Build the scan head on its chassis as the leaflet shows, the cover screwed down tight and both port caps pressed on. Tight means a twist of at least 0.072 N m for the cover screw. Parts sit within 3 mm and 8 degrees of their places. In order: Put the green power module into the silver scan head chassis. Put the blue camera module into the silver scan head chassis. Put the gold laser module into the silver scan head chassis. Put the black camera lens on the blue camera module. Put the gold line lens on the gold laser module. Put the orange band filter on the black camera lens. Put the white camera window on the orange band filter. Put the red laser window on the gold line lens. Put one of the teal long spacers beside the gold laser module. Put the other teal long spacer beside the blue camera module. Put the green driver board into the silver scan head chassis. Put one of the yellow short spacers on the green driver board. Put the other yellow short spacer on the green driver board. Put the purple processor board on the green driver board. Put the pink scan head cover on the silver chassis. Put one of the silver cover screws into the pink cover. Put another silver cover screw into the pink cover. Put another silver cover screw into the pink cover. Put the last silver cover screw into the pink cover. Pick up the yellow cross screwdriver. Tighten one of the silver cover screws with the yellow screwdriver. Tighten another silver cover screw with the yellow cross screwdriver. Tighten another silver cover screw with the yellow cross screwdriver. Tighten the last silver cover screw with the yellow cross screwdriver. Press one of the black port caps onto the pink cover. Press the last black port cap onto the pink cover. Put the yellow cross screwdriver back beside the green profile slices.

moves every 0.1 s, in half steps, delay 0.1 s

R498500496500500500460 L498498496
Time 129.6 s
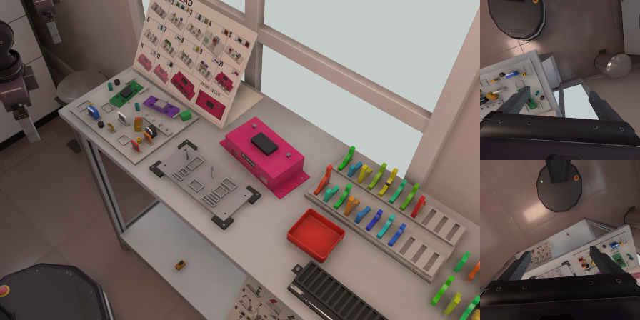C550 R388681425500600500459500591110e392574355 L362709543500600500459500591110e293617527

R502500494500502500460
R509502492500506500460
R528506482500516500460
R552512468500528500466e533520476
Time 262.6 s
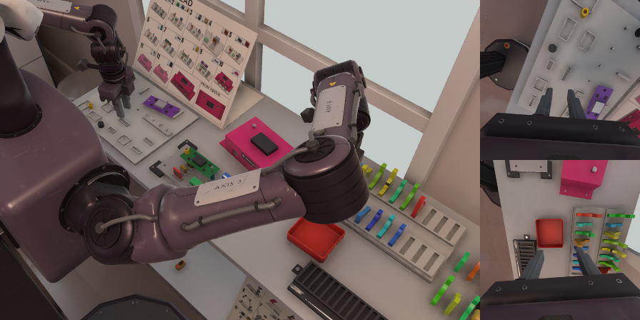C550 R550712407500600500559500581060e525621340 L412742495500600500537500593027e347645487

L390512570500526500500
L396534565501524502500
L410550557501522502500
L441536538501516502500
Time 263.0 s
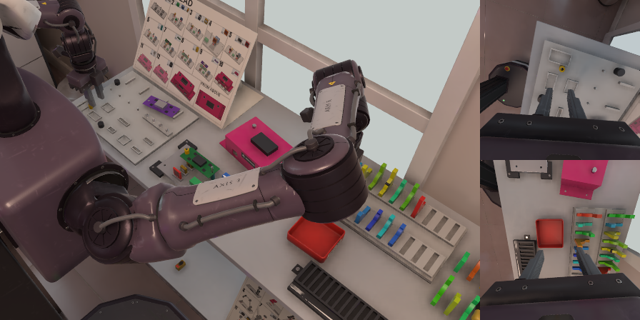C550 R550712407500600500559500581060e525620340 L389748510500600500554500584027e330650477

L471514518503508501500
L489502506
hold
hold
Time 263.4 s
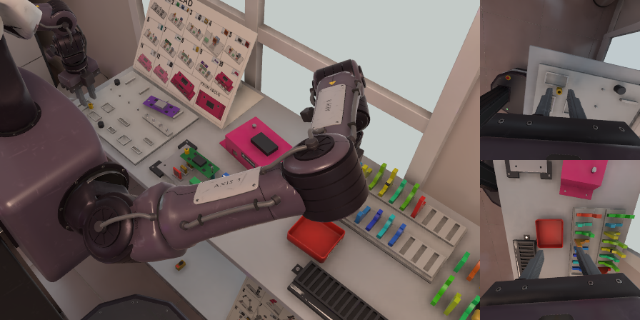C550 R550712408500600500559500581060e525620340 L383752514500600501558499581027e327652475

hold
hold
L501498497
L503498496
hold
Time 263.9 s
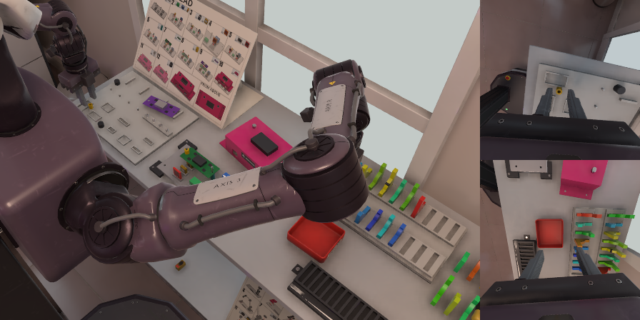C550 R550712408500600500559500581060e525620340 L383752514500600501558499581027e327652475

L503498496
hold
hold
hold
L497506495497500499500
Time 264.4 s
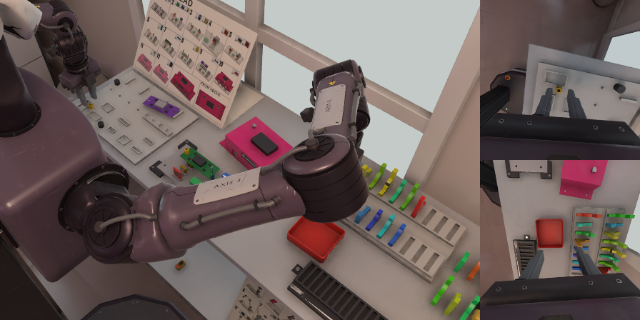C550 R550712408500600500559500581060e525620340 L383752514500600501558499581027e328652476

L496514493
L499518494
L498516496
L499510498
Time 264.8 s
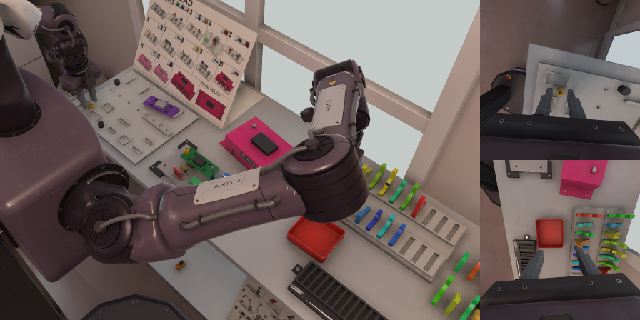C550 R550712408500600500559500581060e525620340 L383755514500600500558500581027e328652476

hold
hold
L500496496500500500473
hold
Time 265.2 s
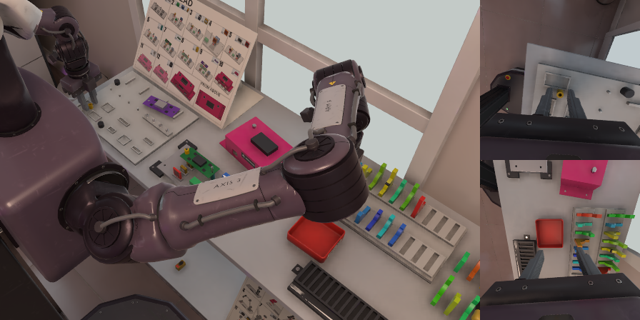C550 R550712408500600500559500581060e525620340 L383756514500600500558500581027e329652477

L499498498
hold
hold
hold
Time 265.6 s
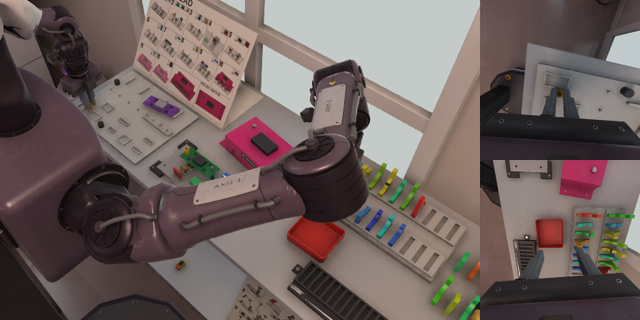C550 R550712408500600500559500581060e525620340 L383756514500600500558500581011e329652477

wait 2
L501476497
L502456495
L514458488
L532472474500502500500
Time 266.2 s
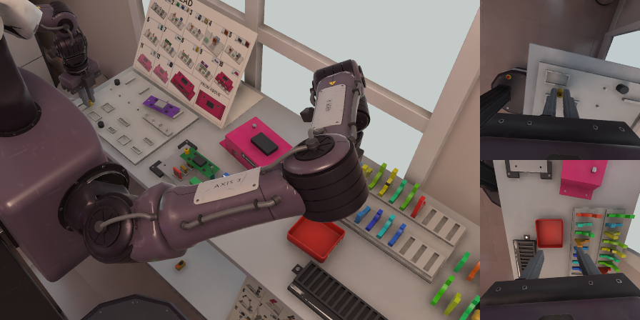C550 R550712408500600500559500581060e525620340 L383752513500600500558500581011e327652475

L562480455
L587484438500504500500
L602484427
L606482423500504500500
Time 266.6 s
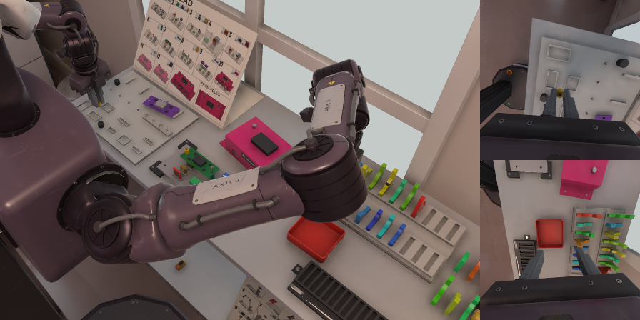C550 R550712408500600500559500581060e525620340 L396747505500600500560500580011e332650479

L607482420500504500500
L604482419499504498500
L605482421499504498500e609484535
L606484423499504498500e623482527
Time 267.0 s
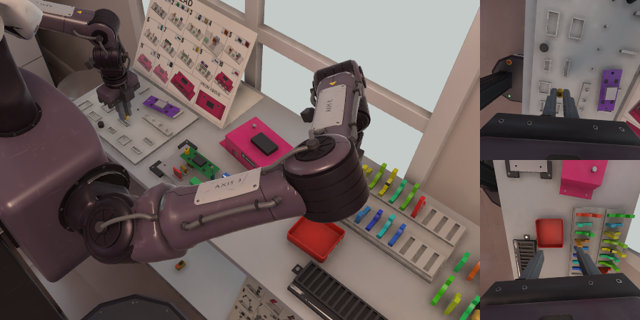C550 R550712407500600500559500581060e525620340 L419743488500600500562500578011e350648488

L606482423500504500500
L608482422500504500500
L607484420499504498500e636482491
L605484421499506498500e631472478
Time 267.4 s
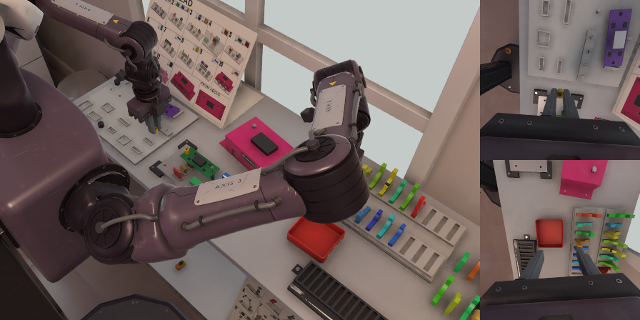C550 R550712407500600500559500581060e525620340 L443740471500600500564500577011e378645492

L604486424e627478466
L603494425500504500500e623482455
L597510430501504497500e616496445
L582526438501504497500
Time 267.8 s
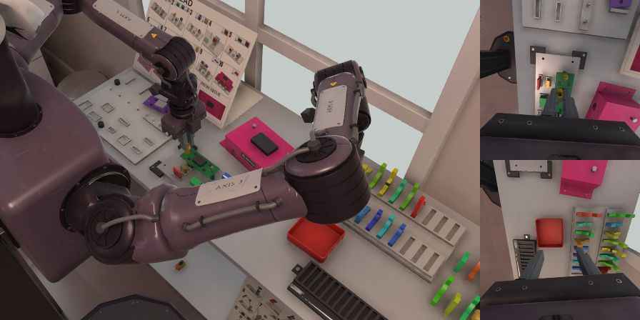C550 R550712407500600500559500581060e525620339 L467738454500600500567500574011e406639485

L553520458
L525504480499502498500
L506498494
hold
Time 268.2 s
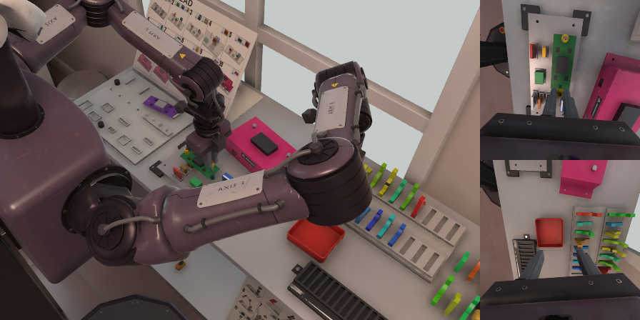C550 R551713407500600500559500581060e525620339 L480741444500600500568500573011e420642477

hold
hold
hold
hold
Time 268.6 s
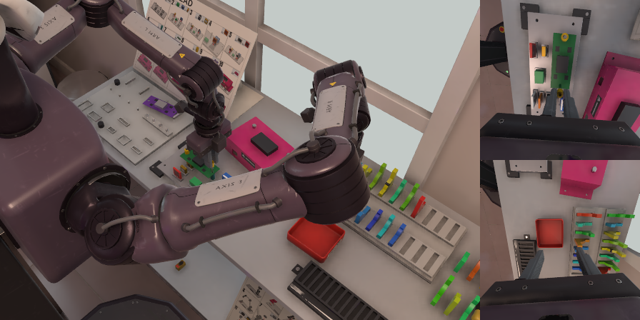C550 R550712407500600500559500581060e525620340 L480741444501600500568500573011e420642477

L494500501
hold
hold
L496498502
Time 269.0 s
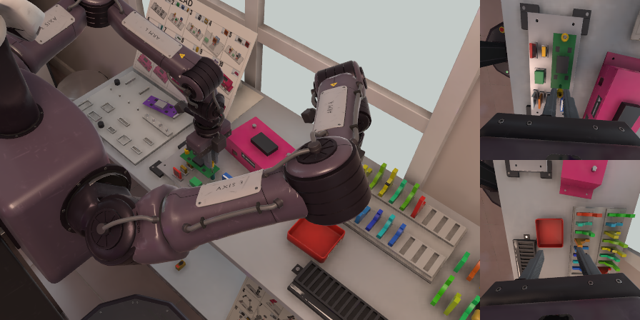C550 R550713407500600500559500581060e525620339 L480741444500600500568500573011e420642477

hold
hold
L497500499
L497502499502498499500
L497504499
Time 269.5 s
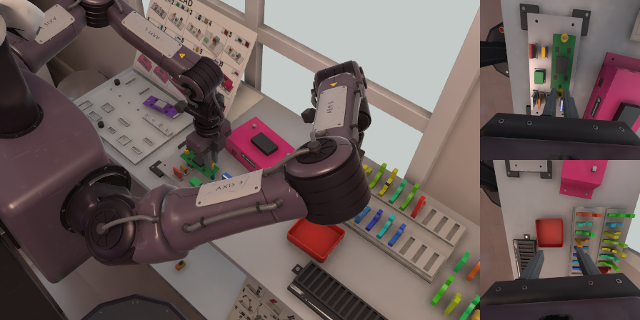C550 R550713407500600500559500581060e525620339 L480742444500600500568499573011e420642477

L497506499
L497506499
L497506499
L497504499
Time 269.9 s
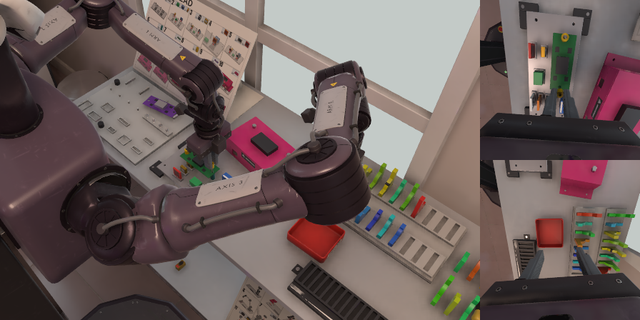C550 R550713407500600500559500581060e525620339 L480743444501600501568499573011e420643477

L497504499
hold
L496500500
hold
hold
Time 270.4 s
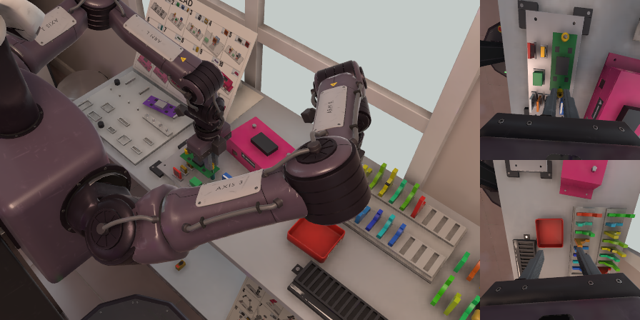C550 R550713407500600500559500581060e525620339 L480744444501600501568499573011e420644477

L497508499
L497516499
L497520499
L496518500
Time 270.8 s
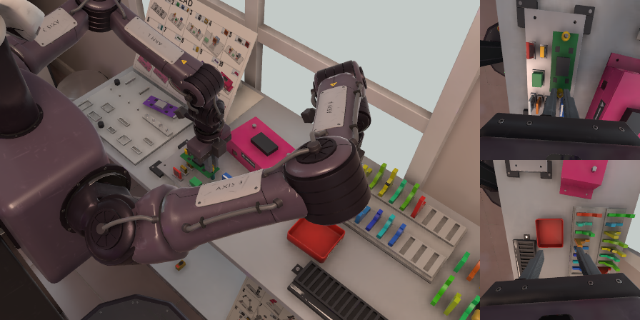C550 R550713407500600500559500581060e525620339 L480746444501600501568499573011e421645476

L496512500
hold
hold
hold
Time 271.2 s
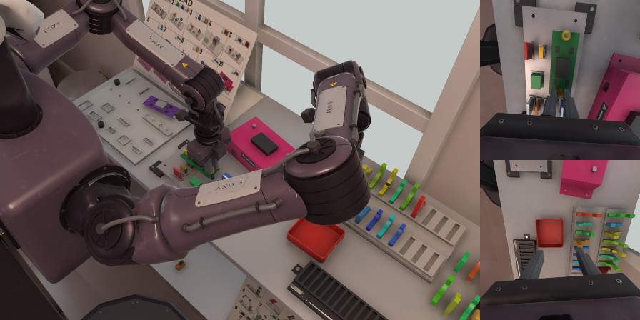C550 R550712407500600500559500581060e525620340 L480748444501600501568499573011e421646476

L497502499500500500510
L497502499500500500508
hold
hold
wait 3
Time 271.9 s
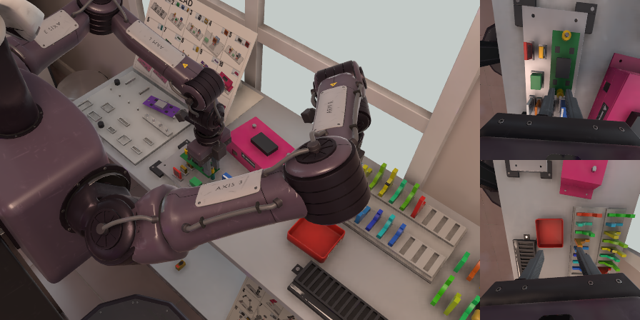C550 R550713407500600500559500581060e525621340 L480749444500600501568499573019e421647476

hold
hold
L495476503
L492456511
L477460533500498500500e469472519
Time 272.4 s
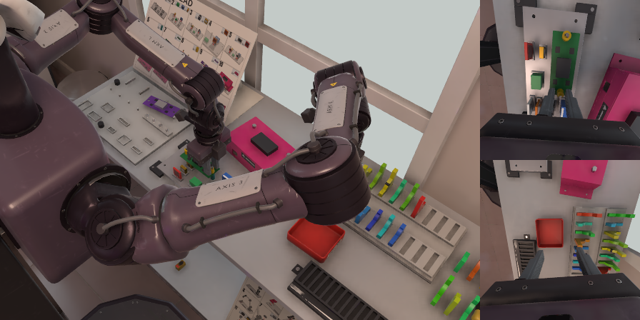C550 R550713407500600500559500581060e525620339 L480747445501600501568499573019e421646477

L460476560500494500519e449478532
L444488587498492501500e432486539
L433496604498492501500e419488539
L428498611500492500500
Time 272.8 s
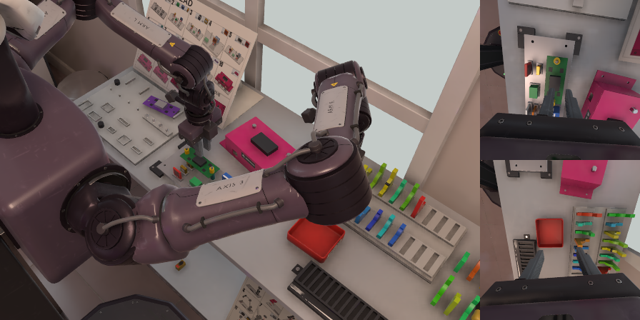C550 R550712407500600501559500581060e525620340 L472741457501600501565499576025e410640483

L428498611500492500500
L430498610501492502500
L430498610501490502500e432494513
L430502610501490502500
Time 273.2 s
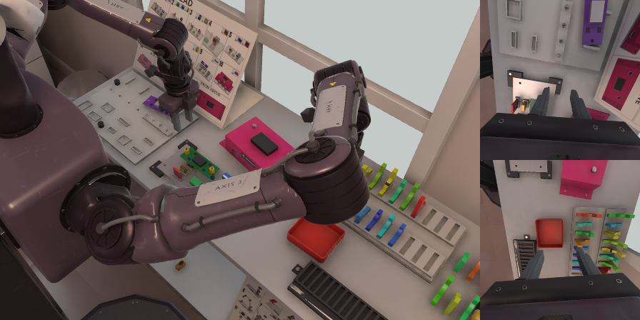C550 R550712407500600500559500581060e525621339 L457741482500600500560500580038e390640490

L431508609500492500500
L435530598500492500500
L445546584501492502500
L464542556
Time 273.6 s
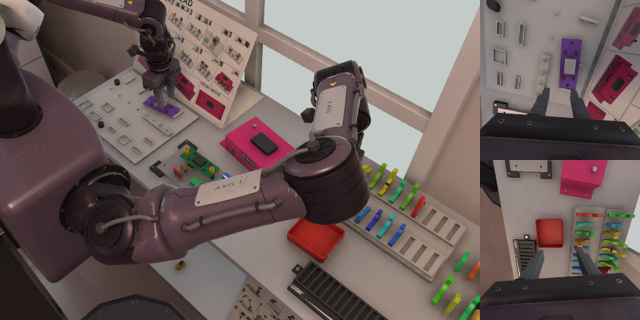C550 R550712407500600500559500581060e525621339 L443744505500600500555500584038e377641492

L483528527e504524503
L493512508e501516502
Le503508501
hold
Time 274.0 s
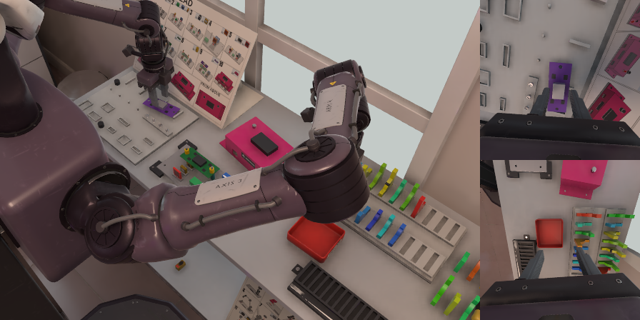C550 R550713408500600500559500581060e525621339 L438751514499600500553501585038e376645492

hold
hold
hold
L500500496
hold
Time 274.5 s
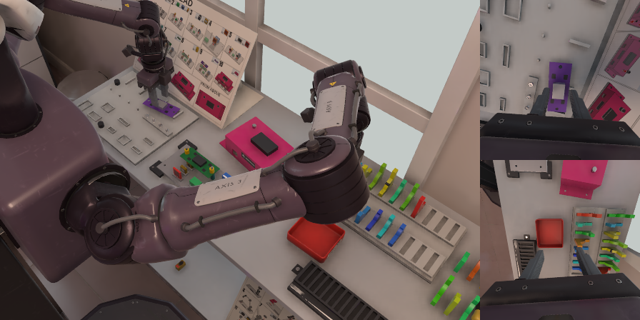C550 R550712407500600500559500581060e525621339 L438751514499600500553500585038e376646492

hold
hold
L500504496499498498500
L499512494
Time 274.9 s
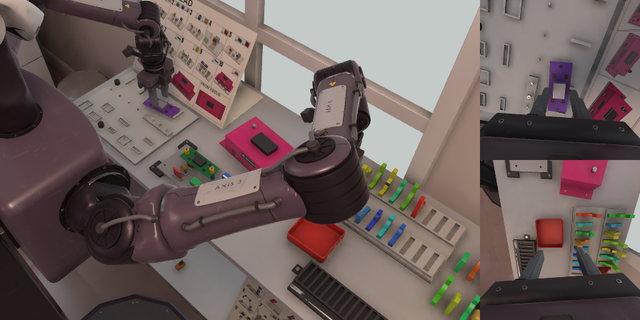C550 R550712407500600500559500581060e525621339 L438751513499600500553500585038e376646492

L498516496
L499514498
L499508498
hold
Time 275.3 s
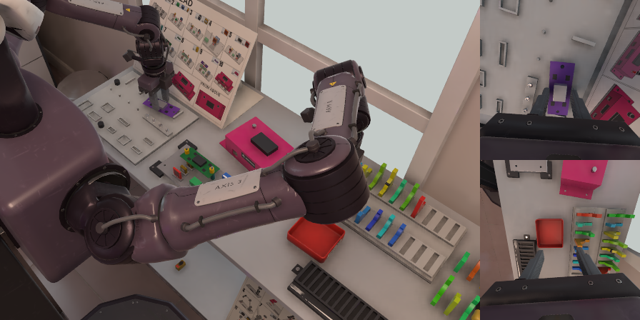C550 R550712407500600500559500581060e525621339 L438754513500600500553500585038e376647492

hold
L498498496500500500462
hold
L497498499
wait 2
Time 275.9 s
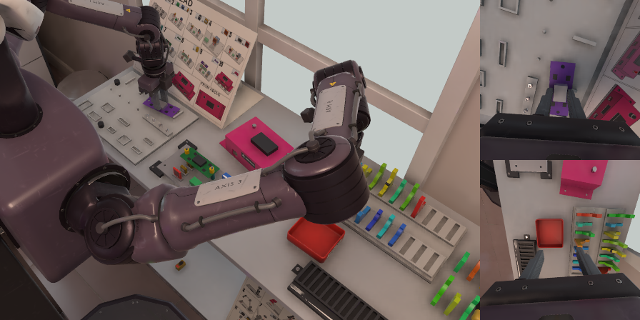C550 R550712407500600500559500581060e525621339 L438754513500600500553500585024e377648492

hold
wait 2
L499484498
L499464498
L500440496
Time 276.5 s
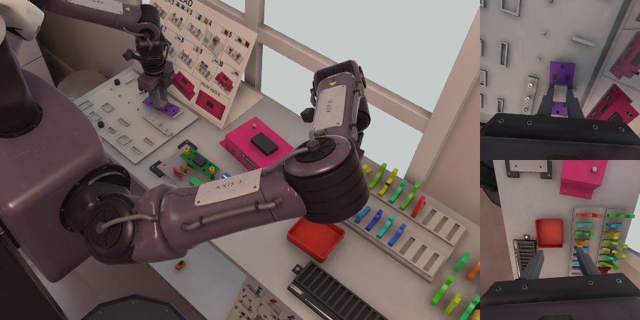C550 R550712407500600500559500581060e525621339 L438752513500600500553500585023e376647492

L502426490
L514442470500502500500
L527468445500504500500e520484499
L545488415500508500500e536490499
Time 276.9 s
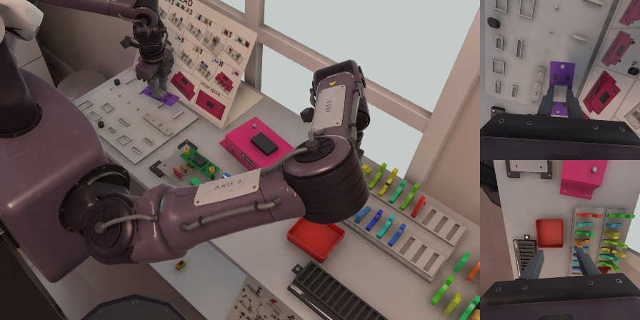C550 R550712407500600500559500581060e525621339 L440740509500600500553500585023e373642492

L561496393500510500500e555496498
L565500379500512500500e568500495
L566500377500512500500e575500492
L564502377502512499500
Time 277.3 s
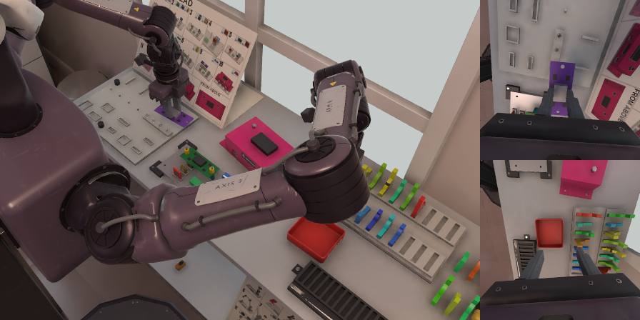C550 R550712407500600500559500581060e525620340 L453739485500600500560500580023e383640491

L563506380502512499500
L560510387500510500500
L553514399499510498500
L534508432e558508473
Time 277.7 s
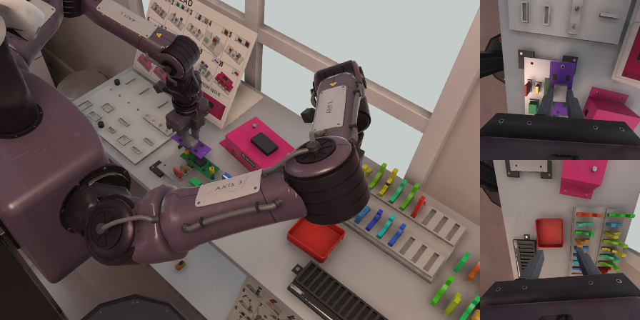C550 R550712407500600500559500581060e525621339 L467741460500600501566499575023e402642487

L516500466499504498500
L502498487
hold
hold
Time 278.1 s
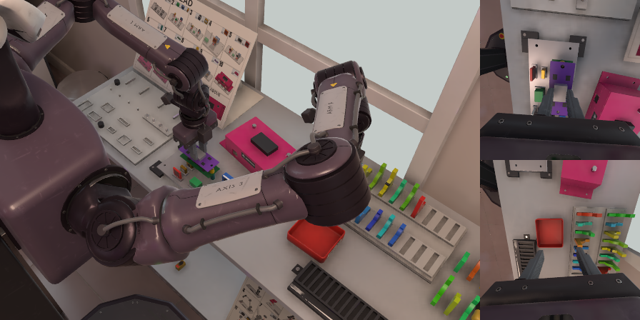C550 R550712407500600500559500581060e525621339 L471742452501600501568499573023e410643483

hold
hold
hold
hold
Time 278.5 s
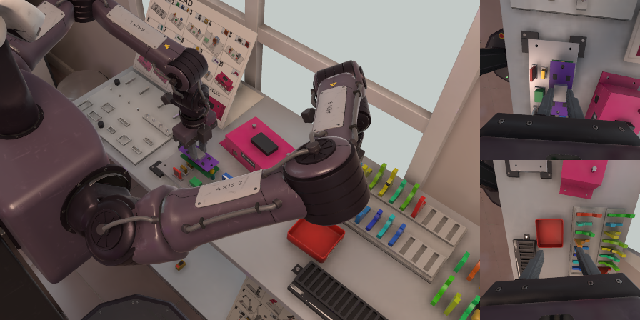C550 R550713407500600500559500581060e525621339 L471742452501600501568499573023e410643483

L496498502
hold
hold
hold
L497500499501498502500
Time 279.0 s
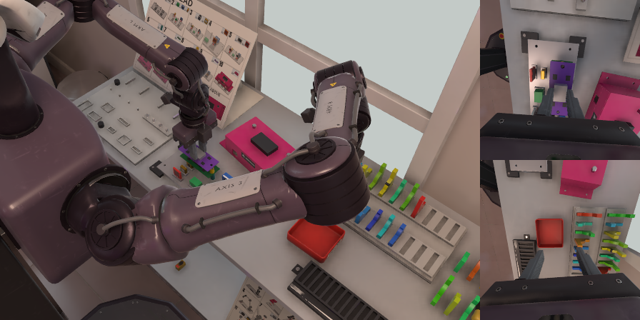C550 R550713407500600500559500581060e525621339 L471742453501600501568499573023e410643483

L498500496
L498502496
L497506499
L496508500
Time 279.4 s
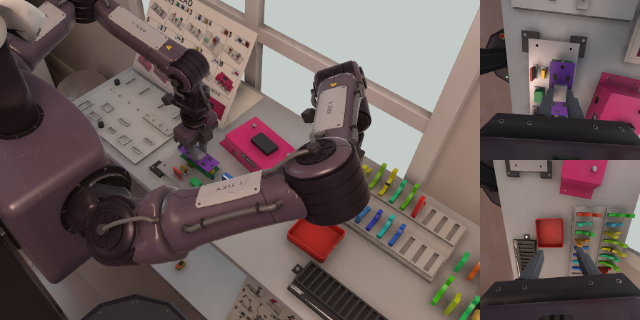C550 R550713407500600500559500581060e525621339 L471742452500600501568499574023e411644483

L497510499
L497510499
L497508499
L497504499
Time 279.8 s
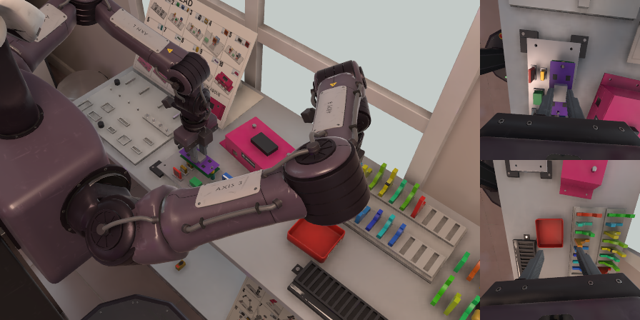C550 R550713407500600500559500581060e525621339 L471745452500600501568499573023e411645483

hold
hold
L496502500500500500510
L496502500500500500507
hold
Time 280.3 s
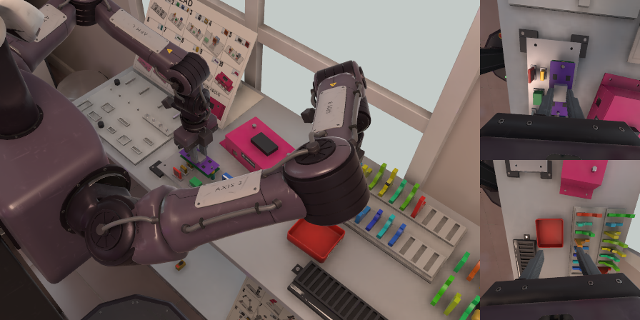C550 R550713407500600500559500581060e525621339 L471745452500600501568499573023e411645483

hold
hold
hold
hold
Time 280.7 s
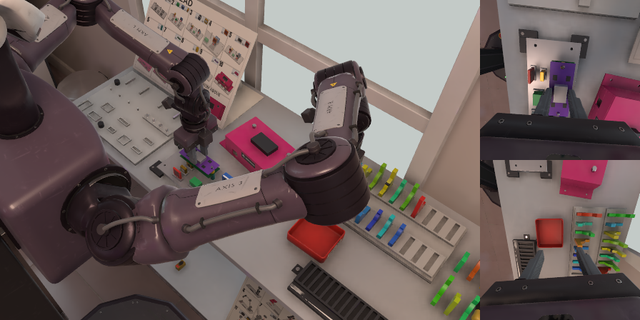C550 R550713407500600500559500581060e525621339 L471746452500600501568499573030e411645483

hold
R495500503500506500494 L492478506500502500500
R490502507500514500500 L483462516500508500500
R483506518500534500500 L464470539500520500500
R477510528500552500500 L443486562500532500493
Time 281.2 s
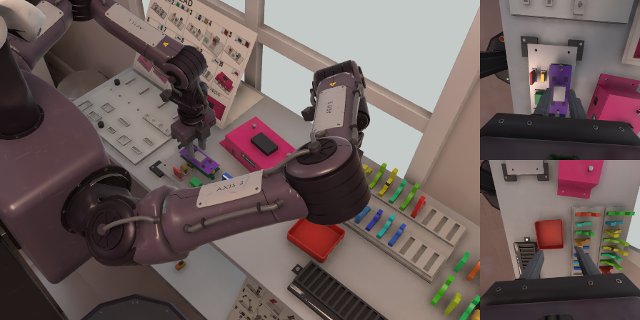C550 R550713408500600501565500576060e525621340 L469741455500600501571499570030e409643484

R472514537500564500500 L425496581500540500500e421482526
R471516543499572498500 L419502591500546500500e412478522
R470518541500574500500 L417504594500548500500
R471518538502574499500 L416502593501548502500
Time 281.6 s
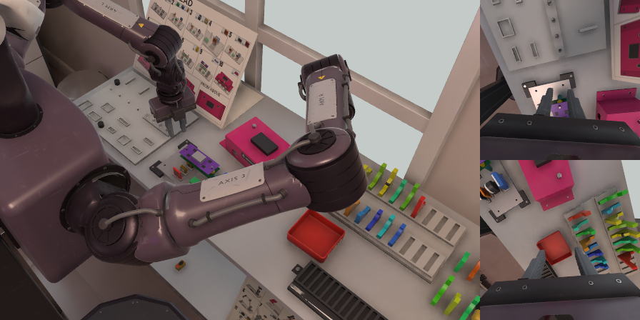C550 R544717417500600500594500535054e526624346 L453740473500600501590499544023e391638489

R472516540502574499500 L417504590501548502500
R472518540500574500500 L418514589500548500500
R472518540500574500500e498518547 L426534583500544500500e441528500
R473518539500574500500e494518544 L439550569501536502500e457544505
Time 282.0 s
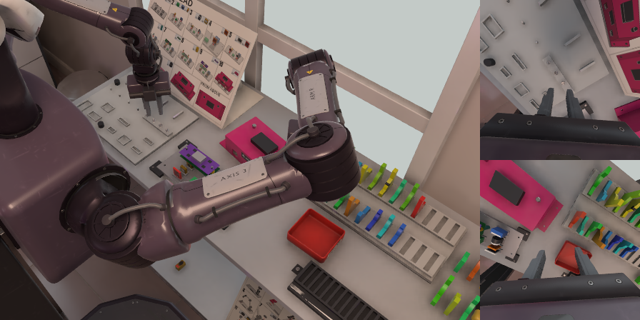C550 R538721426500600500598500479054e527629354 L436743494501600501599499510023e371638491

R473518539502574499500 L460544544501524502500e479534502
R472518537502574499500 L480526522500512500500e494518501
R473516535500574500500e485510549 L494508506
R474518536500574500500e483510550
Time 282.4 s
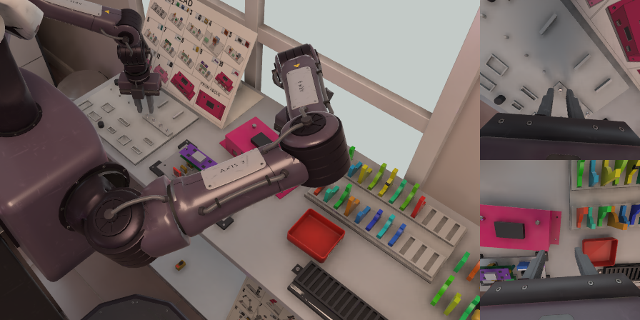C550 R532725436501600500571500430054e526634363 L428751503500600500600500495023e364645491

R473516539502574499500e486522546 L500498496
R472518537500574500500e483522545
R472518537500574500500e478514548
R473518539500574500500e477518546
